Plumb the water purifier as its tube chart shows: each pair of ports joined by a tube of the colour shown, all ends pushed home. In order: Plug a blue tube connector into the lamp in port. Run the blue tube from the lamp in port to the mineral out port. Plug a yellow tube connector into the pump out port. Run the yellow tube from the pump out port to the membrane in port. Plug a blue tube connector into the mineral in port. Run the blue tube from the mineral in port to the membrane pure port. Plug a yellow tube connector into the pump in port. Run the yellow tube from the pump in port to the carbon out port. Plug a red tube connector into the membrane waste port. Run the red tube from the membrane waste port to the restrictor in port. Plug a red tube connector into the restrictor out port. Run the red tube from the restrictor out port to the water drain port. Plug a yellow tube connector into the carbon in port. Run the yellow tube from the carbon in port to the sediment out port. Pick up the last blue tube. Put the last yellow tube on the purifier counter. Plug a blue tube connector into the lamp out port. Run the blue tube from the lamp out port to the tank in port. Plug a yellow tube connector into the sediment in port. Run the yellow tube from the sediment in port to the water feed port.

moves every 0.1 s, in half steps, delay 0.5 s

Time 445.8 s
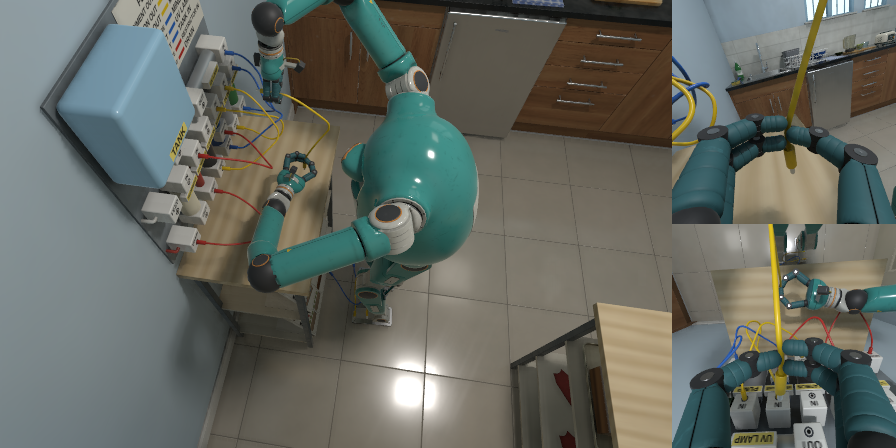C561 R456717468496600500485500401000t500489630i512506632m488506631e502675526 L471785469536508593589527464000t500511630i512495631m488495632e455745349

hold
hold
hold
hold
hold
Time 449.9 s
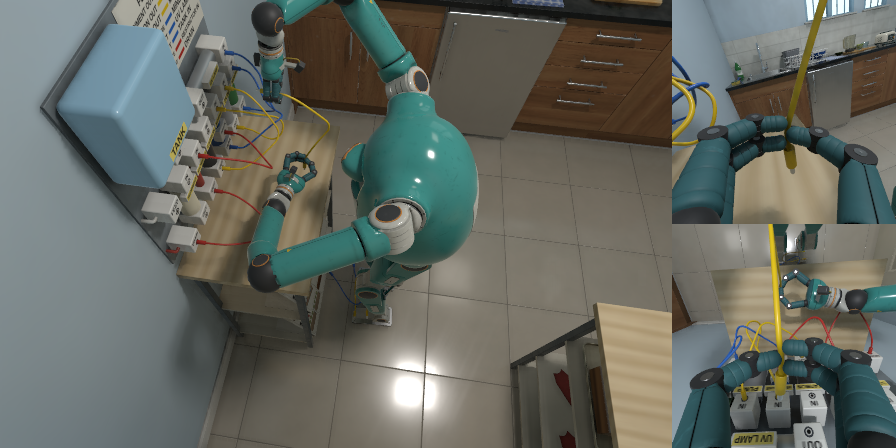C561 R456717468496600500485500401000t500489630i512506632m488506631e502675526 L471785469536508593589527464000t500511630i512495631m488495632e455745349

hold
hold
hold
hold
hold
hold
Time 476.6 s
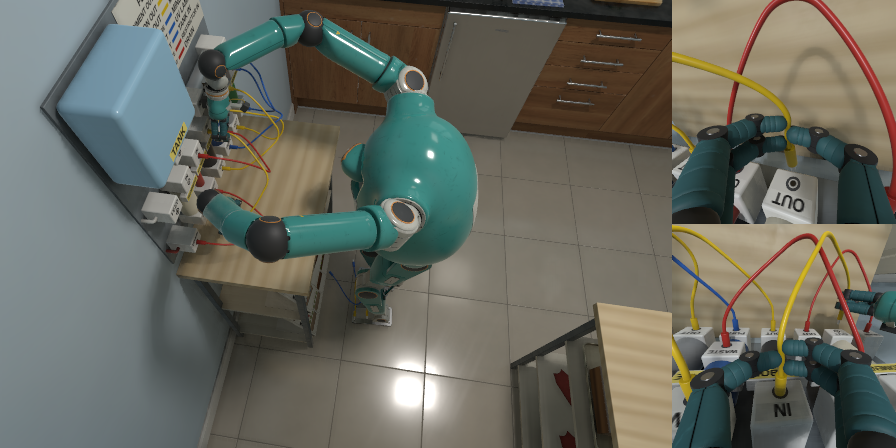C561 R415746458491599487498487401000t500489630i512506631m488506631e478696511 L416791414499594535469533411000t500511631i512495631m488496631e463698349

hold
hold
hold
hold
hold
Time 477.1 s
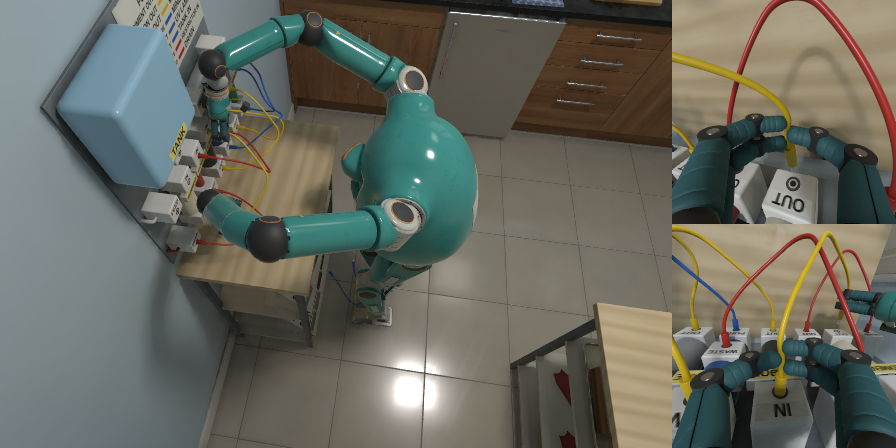C561 R415746458491599487498487401000t500489630i512506631m488506631e478696511 L416791414499594535469533411000t500511631i512495631m488496631e463698349

hold
hold
hold
hold
hold
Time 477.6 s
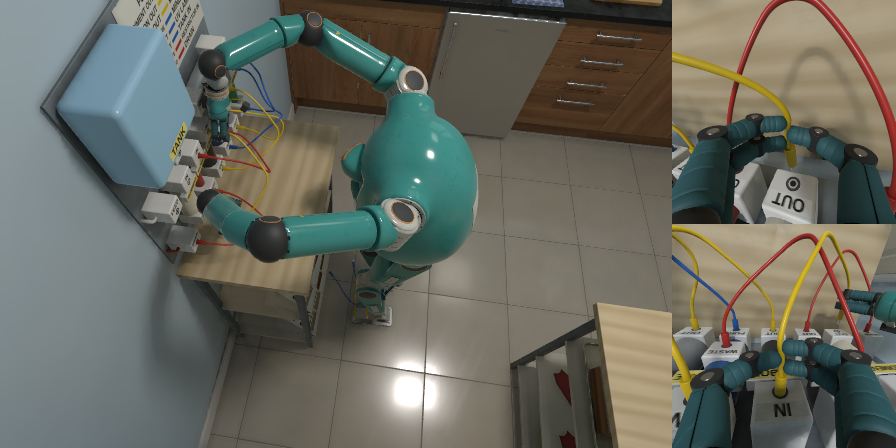C561 R415746458491599487498487401000t500489630i512506631m488506631e478696511 L416791414499594535469533411000t500511631i512495631m488496631e463698349

hold
hold
hold
hold
hold
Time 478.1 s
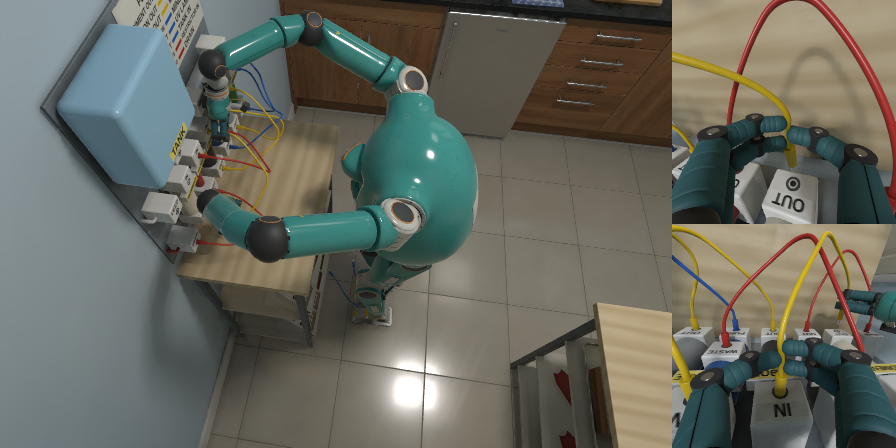C561 R415746458491599487498487401000t500489630i512506631m488506631e478696511 L416791414499594535469533411000t500511631i512495631m488496631e463698349

hold
hold
hold
hold
hold
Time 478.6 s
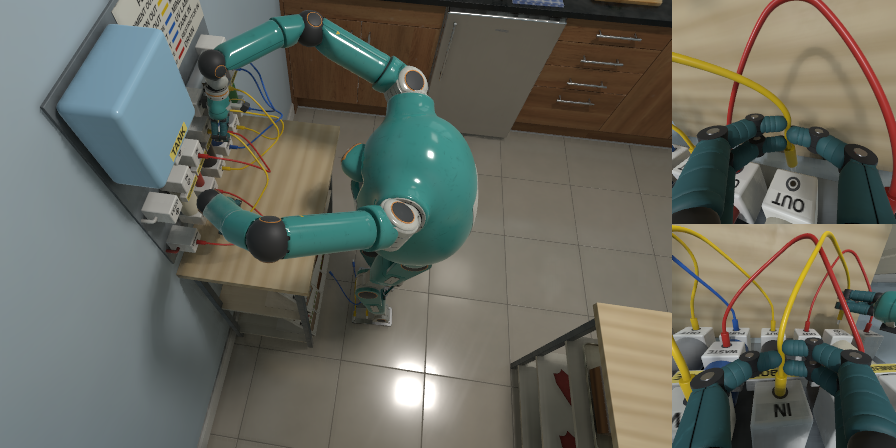C561 R415746458491599487498487401000t500489630i512506631m488506631e478696511 L416791414499594535469533411000t500511631i512495631m488496631e463698349

hold
hold
hold
hold
hold
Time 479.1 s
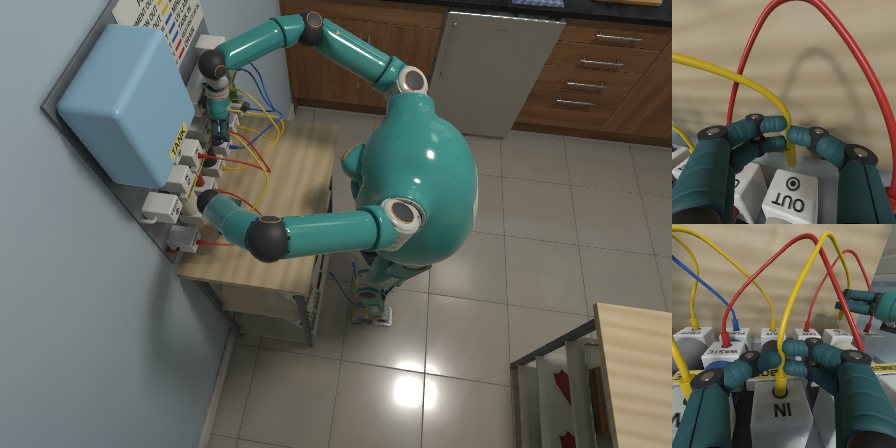C561 R415746458491599487498487401000t500489630i512506631m488506631e478696511 L416791414499594535469533411000t500511631i512495631m488496631e463698349

hold
hold
hold
hold
hold
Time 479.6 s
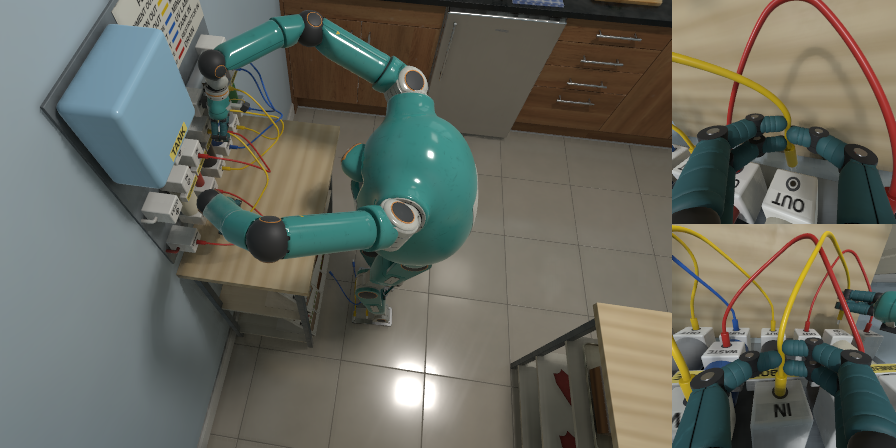C561 R415746458491599487498487401000t500489630i512506631m488506631e478696511 L416791414499594535469533411000t500511631i512495631m488496631e463698349

hold
hold
hold
hold
hold
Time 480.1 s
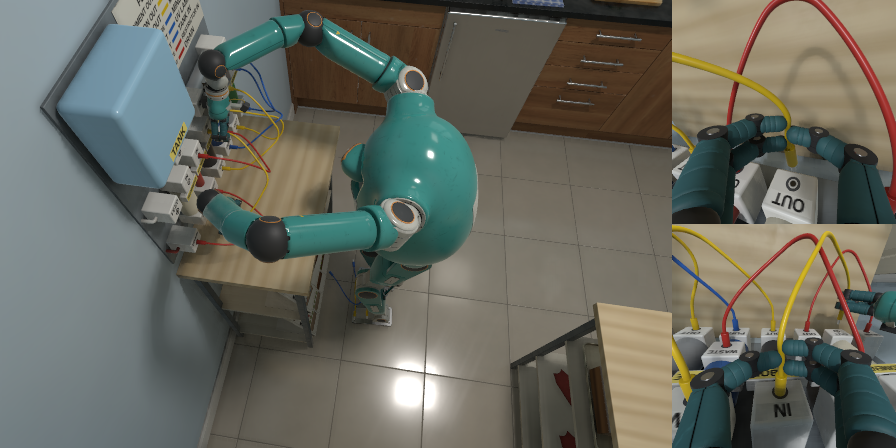C561 R415746458491599487498487401000t500489630i512506631m488506631e478696511 L416791414499594535469533411000t500511631i512495631m488496631e463698349

hold
hold
hold
hold
hold
hold
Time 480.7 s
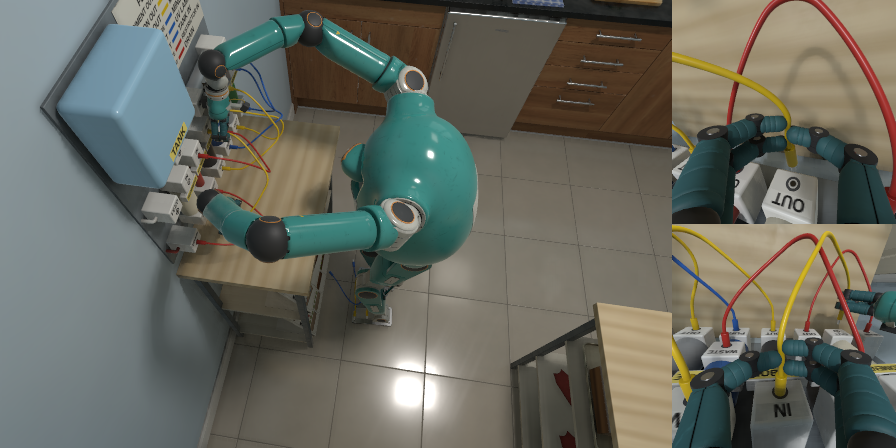C561 R415746458491599487498487401000t500489630i512506631m488506631e478696511 L416791414499594535469533411000t500511631i512495631m488496631e463698349

hold
hold
hold
hold
hold
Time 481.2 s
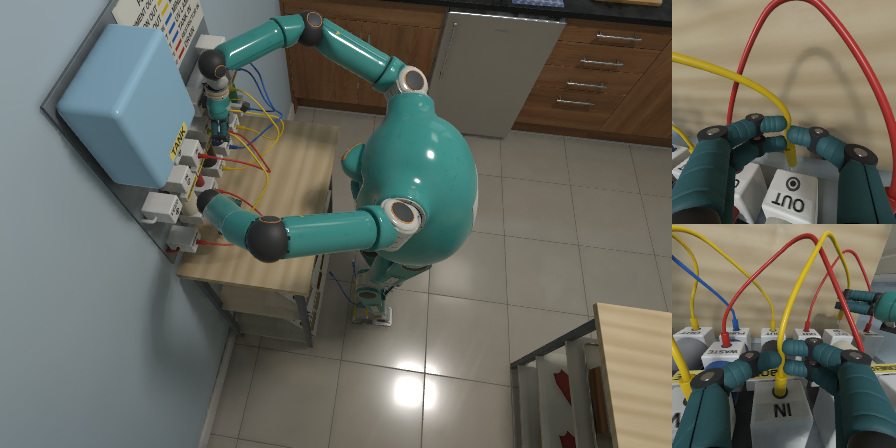C561 R415746458491599487498487401000t500489630i512506631m488506631e478696511 L416791414499594535469533411000t500511631i512495631m488496631e463698349

hold
hold
hold
hold
hold
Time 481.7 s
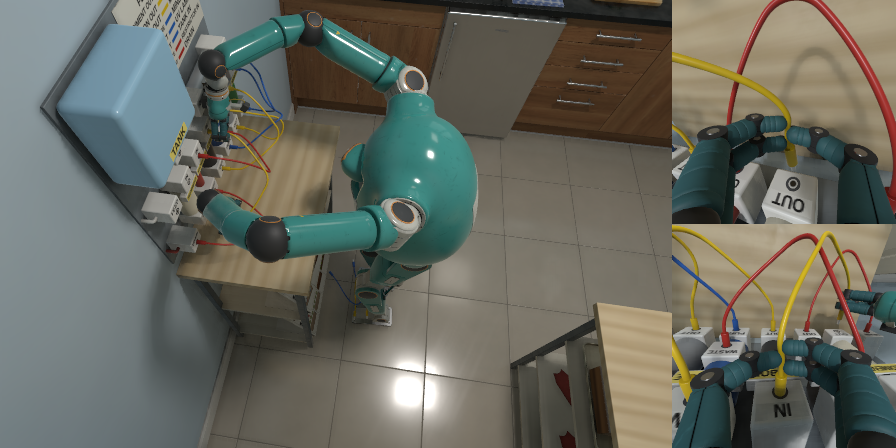C561 R415746458491599487498487401000t500489630i512506631m488506631e478696511 L416791414499594535469533411000t500511631i512495631m488496631e463698349

hold
hold
hold
hold
hold
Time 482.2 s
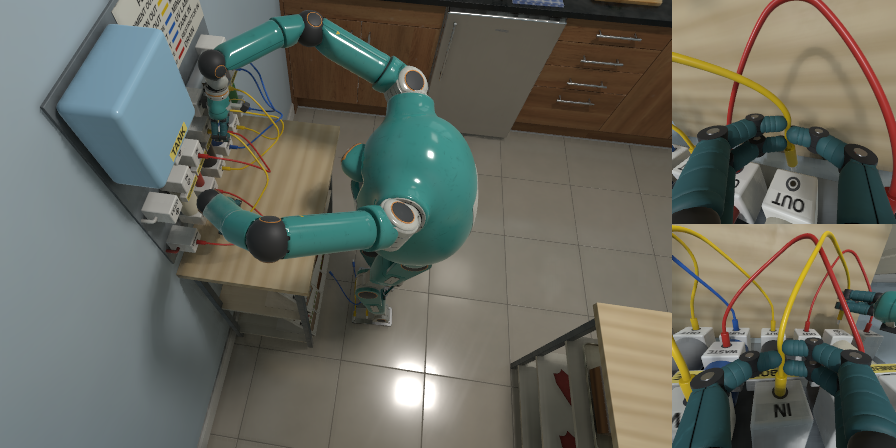C561 R415746458491599487498487401000t500489630i512506631m488506631e478696511 L416791414499594535469533411000t500511631i512495631m488496631e463698349

hold
hold
hold
hold
hold
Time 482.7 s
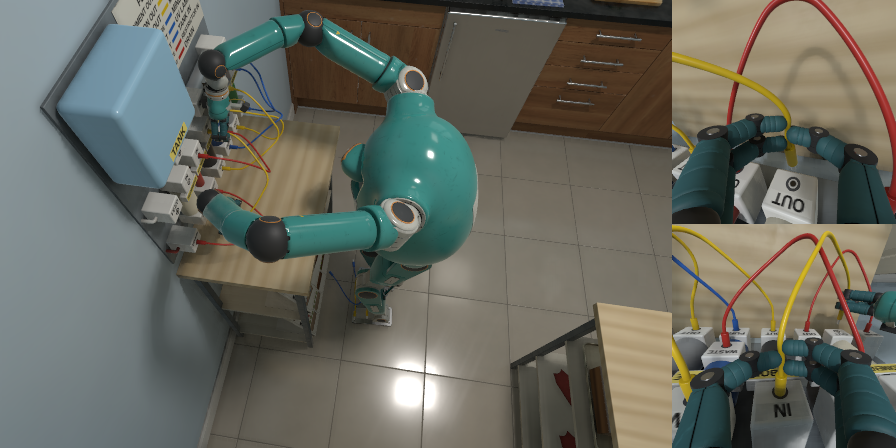C561 R415746458491599487498487401000t500489630i512506631m488506631e478696511 L416791414499594535469533411000t500511631i512495631m488496631e463698349

hold
hold
hold
hold
hold
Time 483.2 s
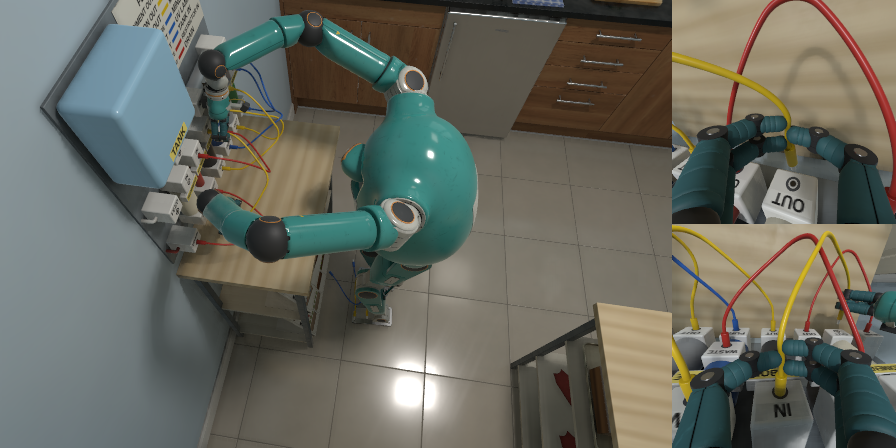C561 R415746458491599487498487401000t500489630i512506631m488506631e478696511 L416791414499594535469533411000t500511631i512495631m488496631e463698349

hold
hold
hold
hold
hold
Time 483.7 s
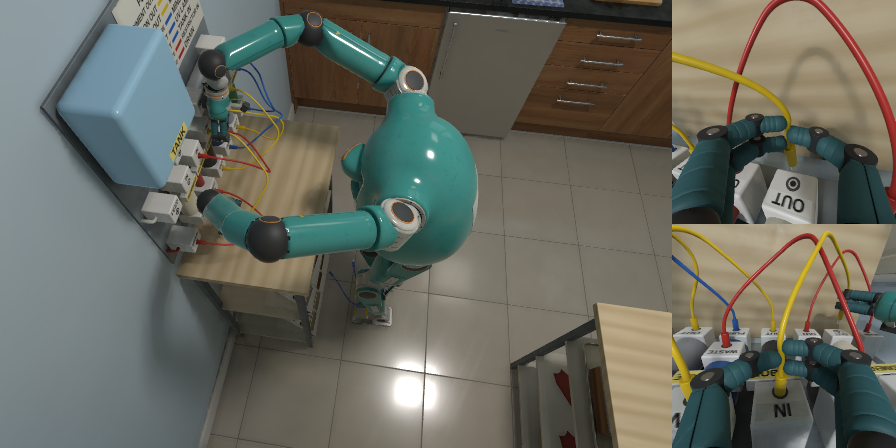C561 R415746458491599487498487401000t500489630i512506631m488506631e478696511 L416791414499594535469533411000t500511631i512495631m488496631e463698349

hold
hold
hold
hold
hold
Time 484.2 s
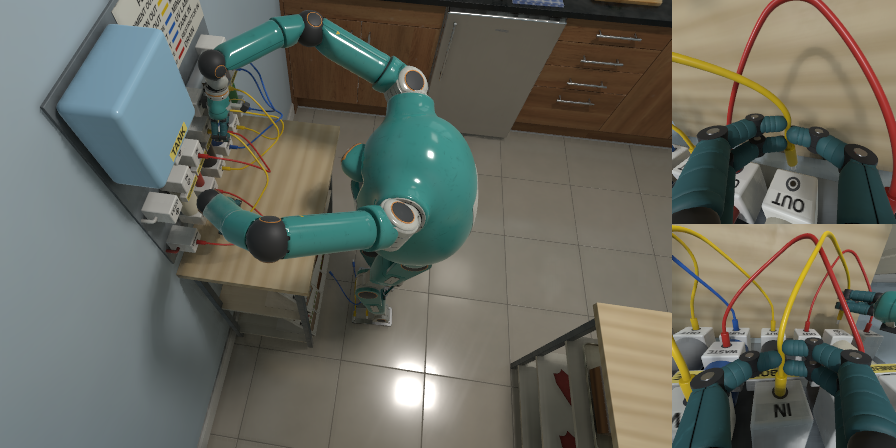C561 R415746458491599487498487401000t500489630i512506631m488506631e478696511 L416791414499594535469533411000t500511631i512495631m488496631e463698349

hold
hold
hold
hold
hold
hold
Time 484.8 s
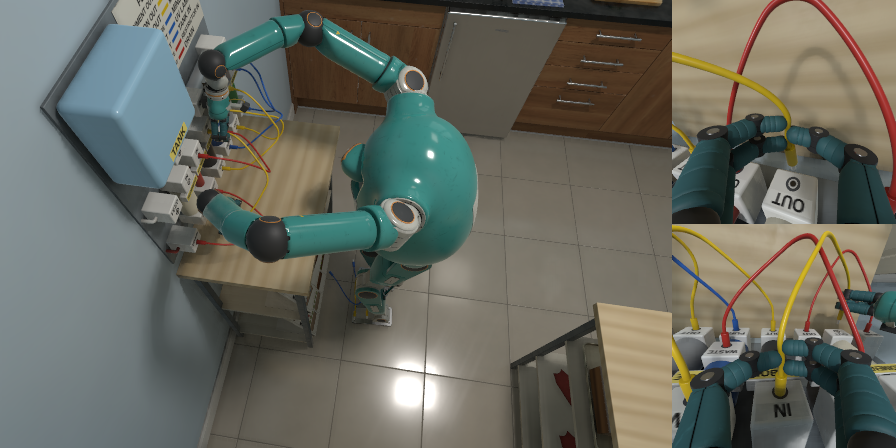C561 R415746458491599487498487401000t500489630i512506631m488506631e478696511 L416791414499594535469533411000t500511631i512495631m488496631e463698349

hold
hold
hold
hold
hold
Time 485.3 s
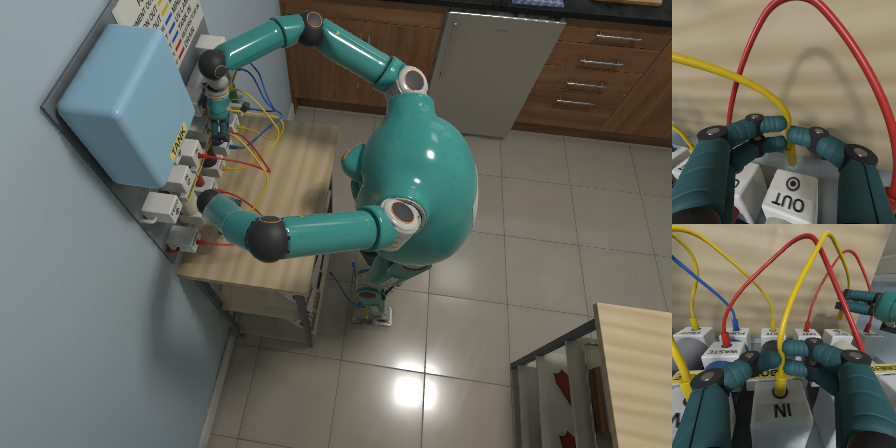C561 R415746458491599487498487401000t500489630i512506631m488506631e478696511 L416791414499594535469533411000t500511631i512495631m488496631e463698349

hold
hold
hold
hold
hold
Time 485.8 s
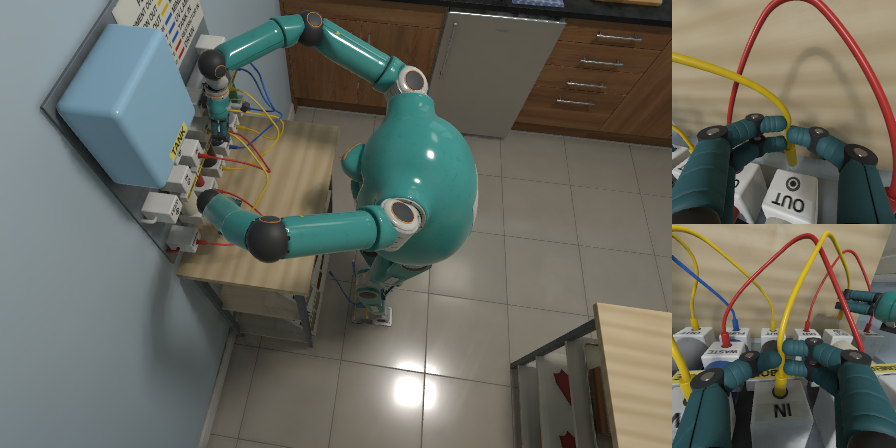C561 R415746458491599487498487401000t500489630i512506631m488506631e478696511 L416791414499594535469533411000t500511631i512495631m488496631e463698349

hold
hold
hold
hold
hold
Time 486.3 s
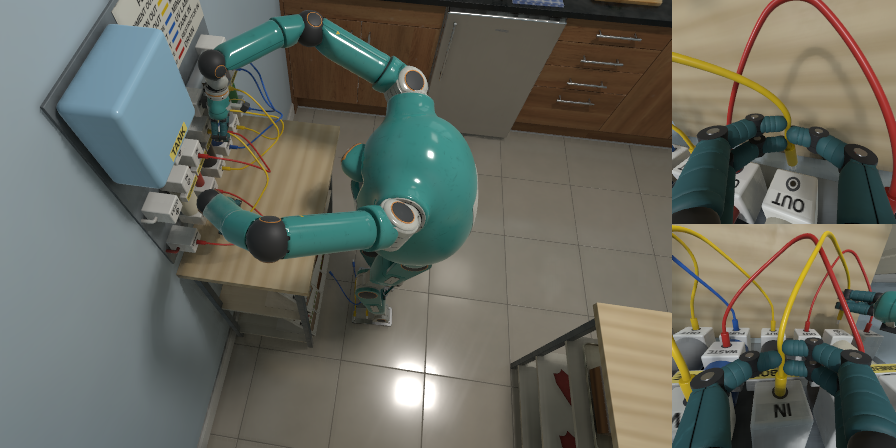C561 R415746458491599487498487401000t500489630i512506631m488506631e478696511 L416791414499594535469533411000t500511631i512495631m488496631e463698349

hold
hold
hold
L498498501501500502500
L496498501501500504500
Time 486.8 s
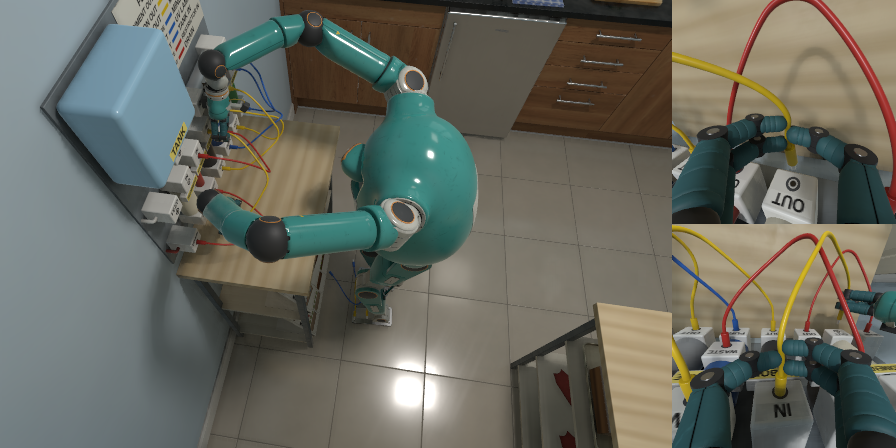C561 R415746458491599487498487401000t500489630i512506631m488506631e478696511 L416791414499594535469533411000t500511631i512495631m488496631e463698349

L494498502501500504500
L494498500499500504500
L492498501500500506500
L492498503
L492498501499502504500
L492498501499502504500
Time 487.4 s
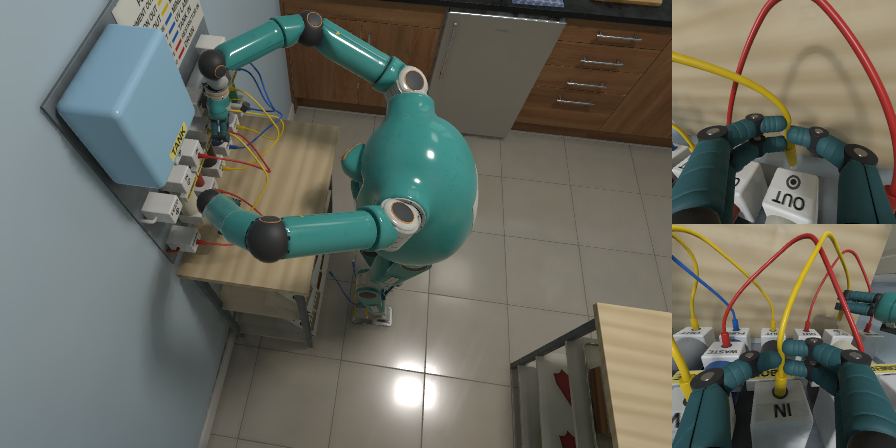C561 R415746458491599487498487401000t500489630i512506631m488506631e478696511 L415790414497594535468533411000t500511631i512495631m488496631e463698349

L492498501
L494500502
L494500502
L494500500
L492500501
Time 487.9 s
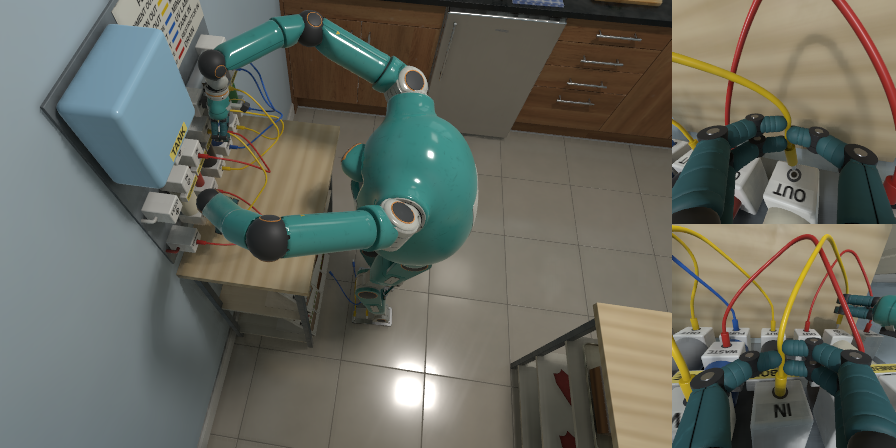C561 R415746458491599487498487401000t500489630i512506631m488506631e478696511 L413790415493593535466531411000t500511631i512495631m488496631e463697349

hold
L498498501
hold
hold
hold
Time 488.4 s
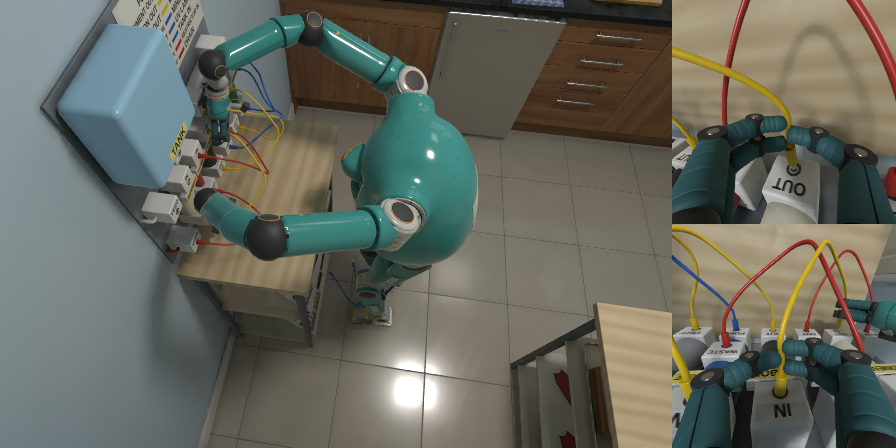C561 R415746458491599487498487401000t500489630i512506631m488506631e478696511 L410790415493593535466531411000t500511631i512495631m488496631e462698350

hold
hold
hold
hold
hold
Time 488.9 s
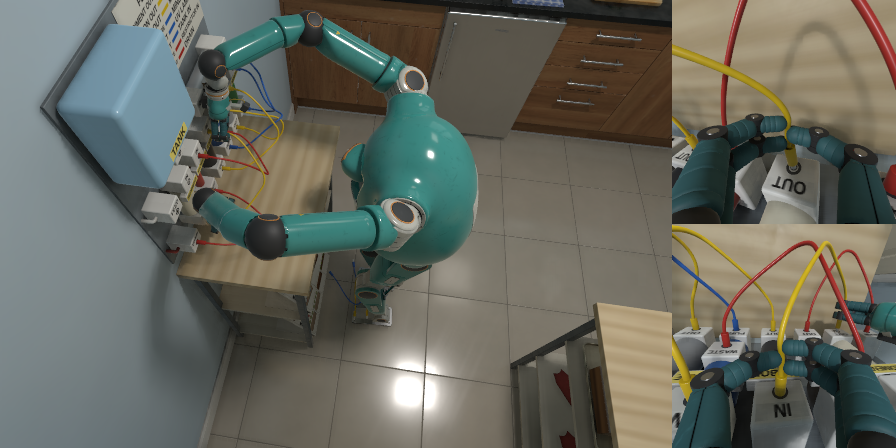C561 R415746458491599487498487401000t500489630i512506631m488506631e478696511 L410790415493593535466531411000t500511631i512495631m488496631e462698350

hold
hold
hold
hold
hold
hold
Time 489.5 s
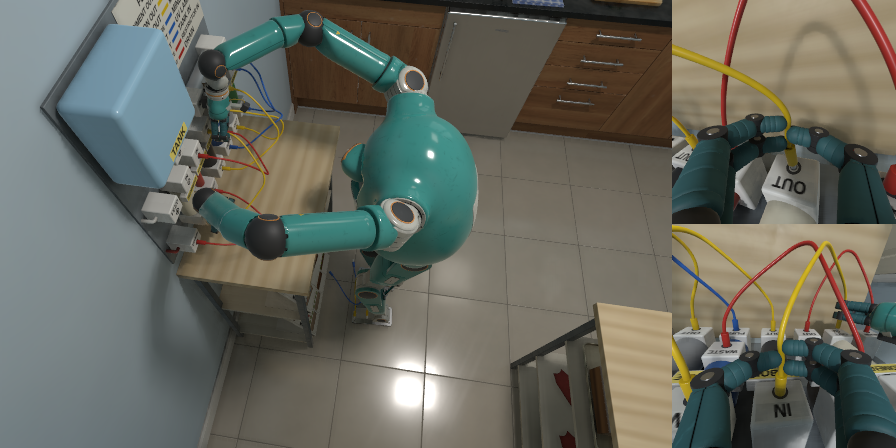C561 R415746458491599487498487401000t500489630i512506631m488506631e478696511 L410790415493593535466531411000t500511631i512495631m488496631e462698350

hold
hold
hold
hold
hold
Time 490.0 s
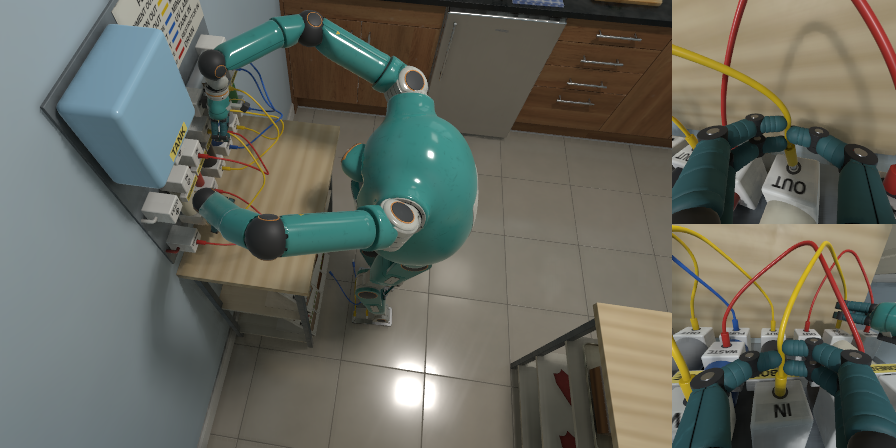C561 R415746458491599487498487401000t500489630i512506631m488506631e478696511 L410790415493593535466531411000t500511631i512495631m488496631e462698350

hold
hold
hold
hold
hold
hold
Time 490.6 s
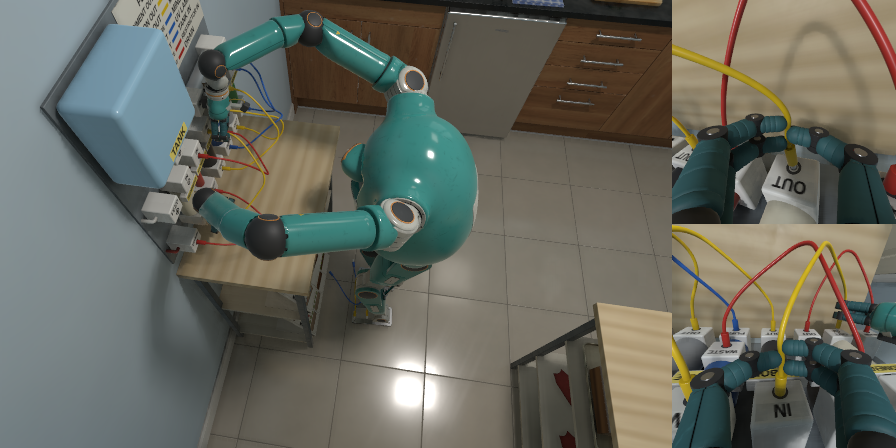C561 R415746458491599487498487401000t500489630i512506631m488506631e478696511 L410790415493593535466531411000t500511631i512495631m488496631e462698350

hold
hold
hold
hold
hold
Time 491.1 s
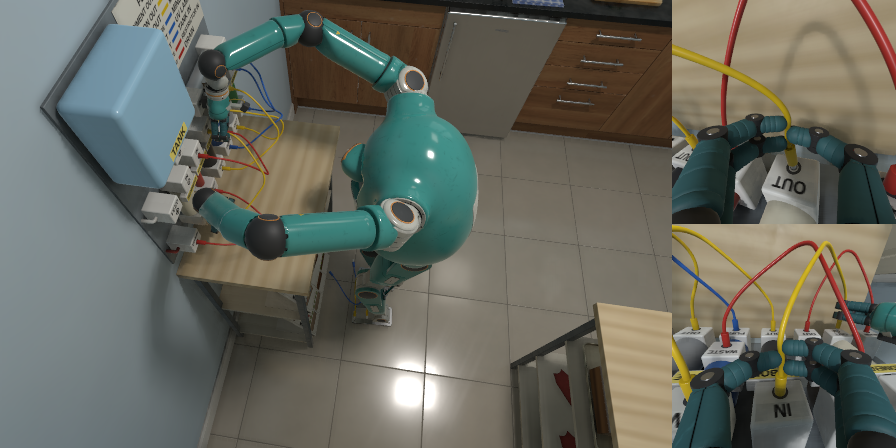C561 R415746458491599487498487401000t500489630i512506631m488506631e478696511 L410790415493593535466531411000t500511631i512495631m488496631e462698350

hold
hold
hold
L497500499
L492500501
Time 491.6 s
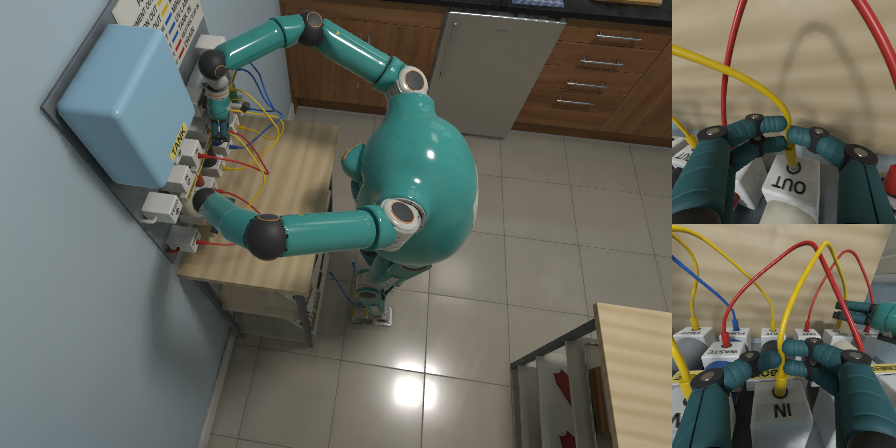C561 R415746458491599487498487401000t500489630i512506631m488506631e478696511 L410790415493593535466531411000t500511631i512495631m488496631e462698350

L490500501
L490498501
L490498501
L489498500
L489500500
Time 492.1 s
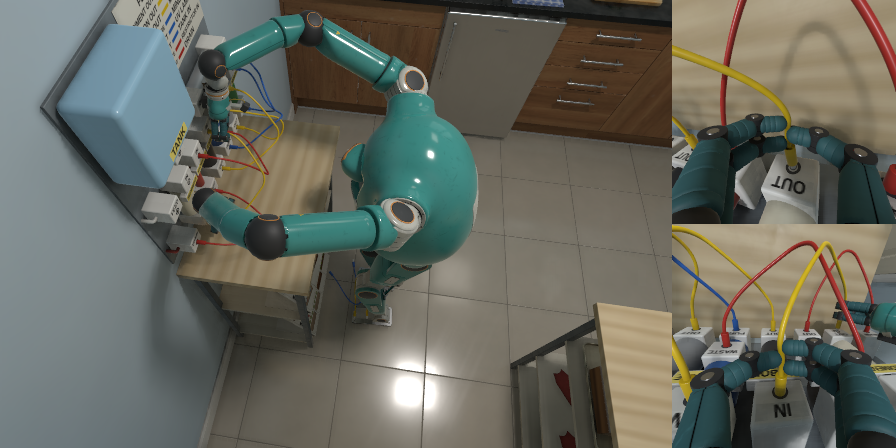C561 R415746458491599487498487401000t500489630i512506631m488506631e478696511 L410790415493593535466531411000t500511631i512495631m488496631e462699350

L487498500
L488498502
L486498503
L485498501
L487498500
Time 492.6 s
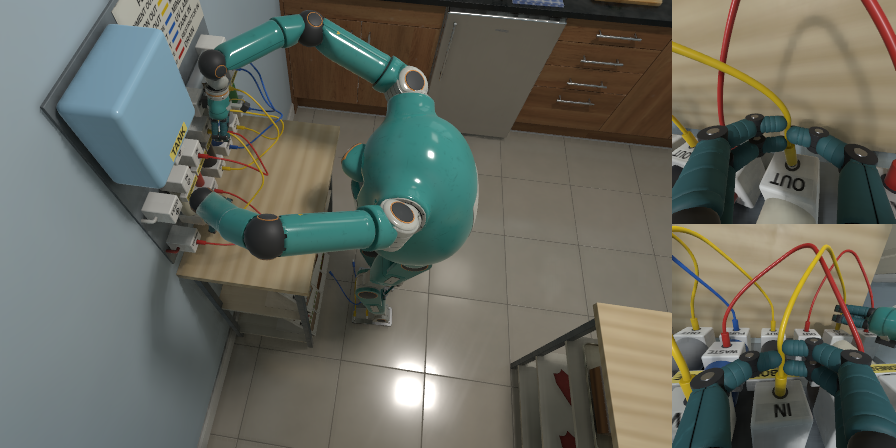C561 R415746458491599487498487401000t500489630i512506631m488506631e478696511 L408790415493593535466531411000t500511631i512495631m488496631e461700351

L487498500
L486498503
L486498503
L484498502
hold
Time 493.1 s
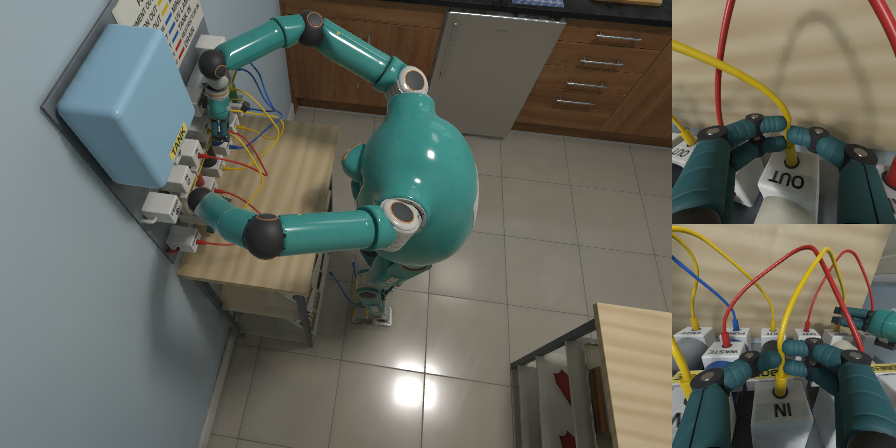C561 R415746458491599487498487401000t500489630i512506631m488506631e478696511 L407790415494593535466531411000t500511631i512495631m488496631e460700352

hold
hold
L482498502
hold
hold
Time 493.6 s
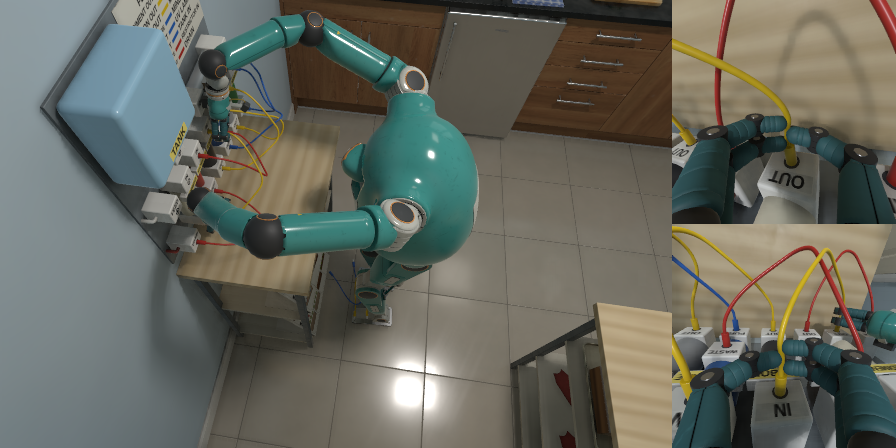C561 R415746458491599487498487401000t500489630i512506631m488506631e478696511 L407790416494593535466531411000t500511631i512495631m488496631e460701352

hold
L484496502
hold
hold
hold
hold
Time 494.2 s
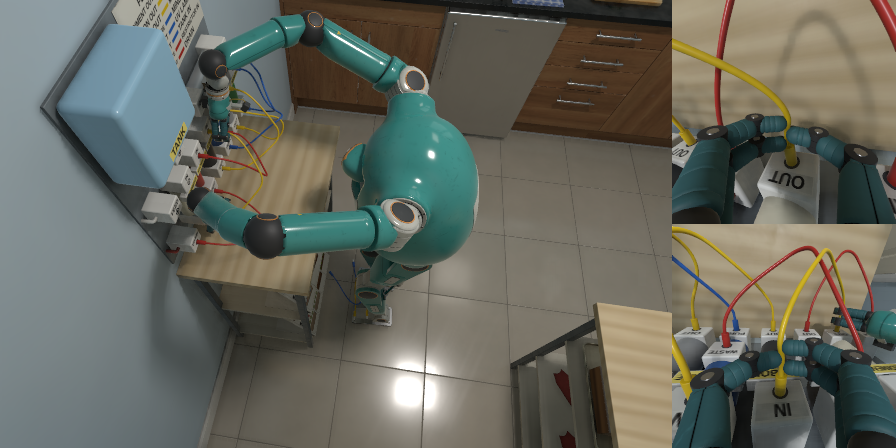C561 R415746458491599487498487401000t500489630i512506631m488506631e478696511 L407790416494593535466531411000t500511630i512495631m488496630e460701352

hold
hold
hold
hold
hold
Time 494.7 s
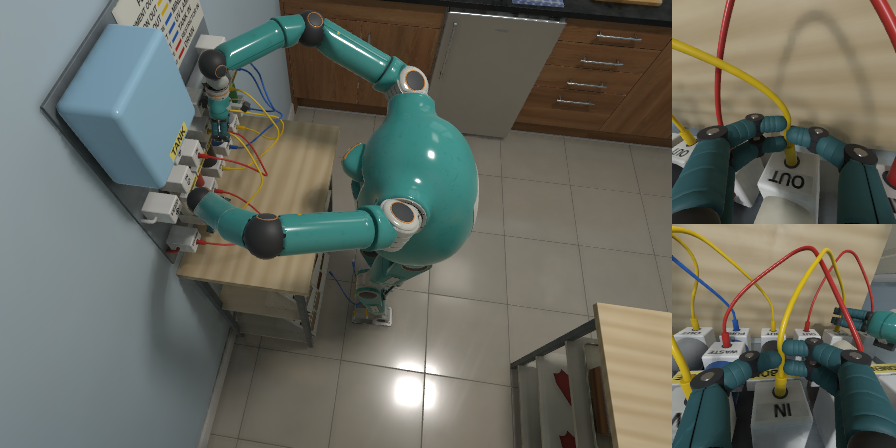C561 R415746458491599487498487401000t500489630i512506631m488506631e478696511 L407790416494593535466531411000t500511630i512495631m488496630e460701352

hold
hold
hold
hold
hold
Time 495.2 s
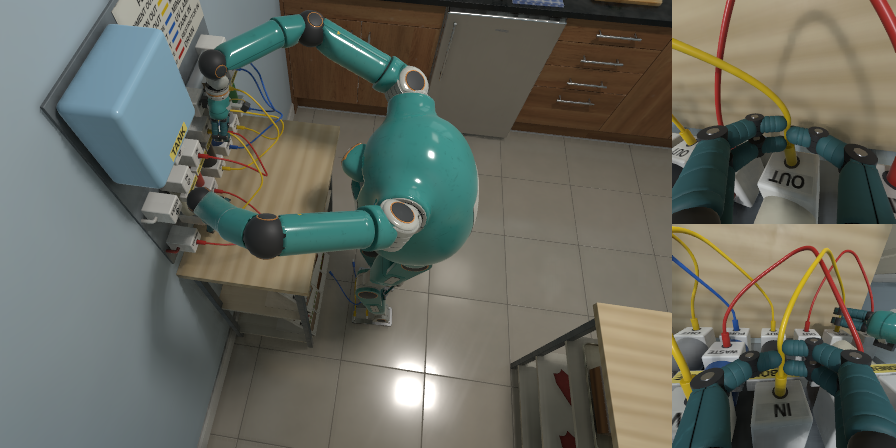C561 R415746458491599487498487401000t500489630i512506631m488506631e478696511 L407790416494593535466531411000t500511630i512495631m488496630e460701352

hold
hold
hold
hold
hold
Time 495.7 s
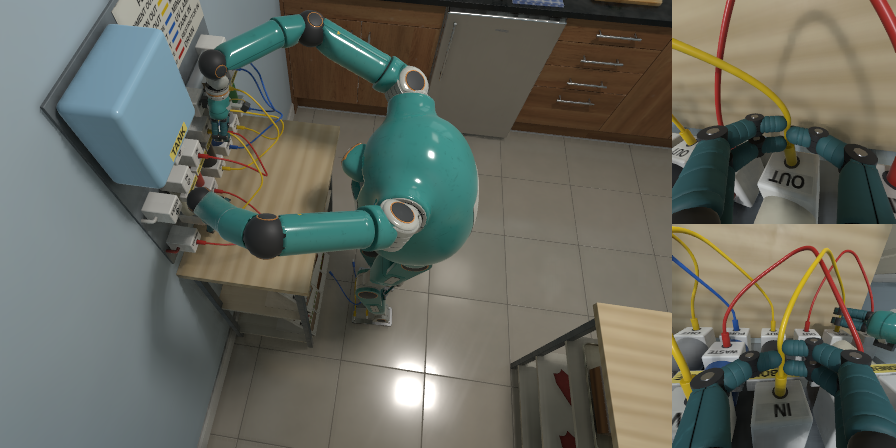C561 R415746458491599487498487401000t500489630i512506631m488506631e478696511 L407790416494593535466531411000t500511630i512495631m488496630e460701352

hold
hold
hold
hold
hold
hold
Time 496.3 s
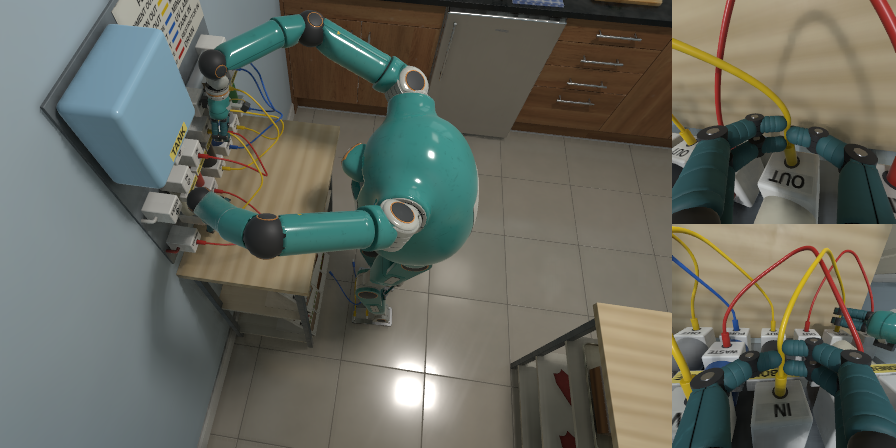C561 R415746458491599487498487401000t500489630i512506631m488506631e478696511 L407790416494593535466531411000t500511630i512495631m488496630e460701352

hold
hold
hold
hold
hold
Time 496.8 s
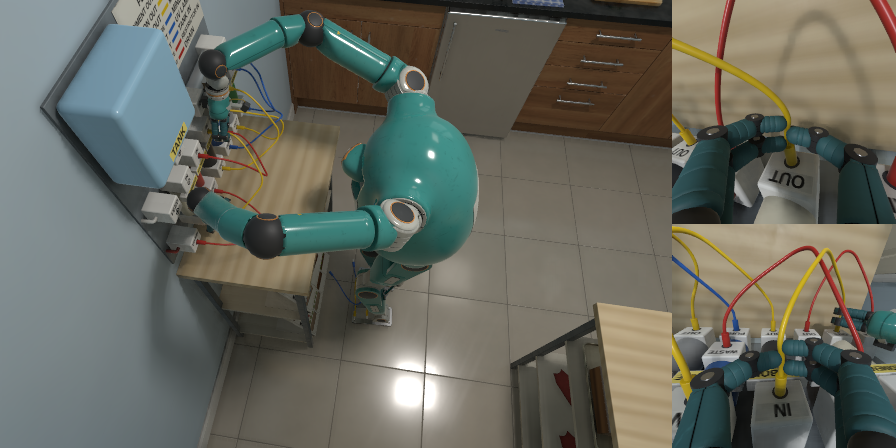C561 R415746458491599487498487401000t500489630i512506631m488506631e478696511 L407790416494593535466531411000t500511630i512495631m488496630e460701352

hold
hold
L484498502
L494498500
L502498499
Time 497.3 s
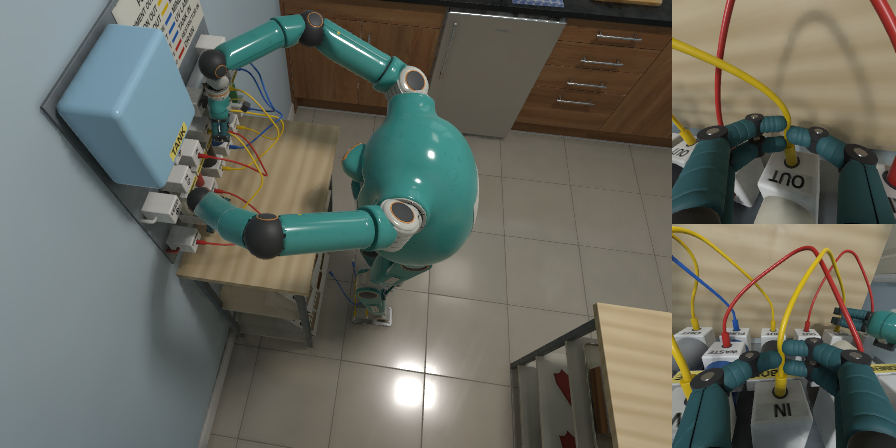C561 R415746458491599487498487401000t500489630i512506631m488506631e478696511 L407790416494593535466531411000t500511630i512495631m488496630e460701352

L508498497
L510498499
L512500498
L512500498t500494497i500504498m500504498
Lt500493496m500505498
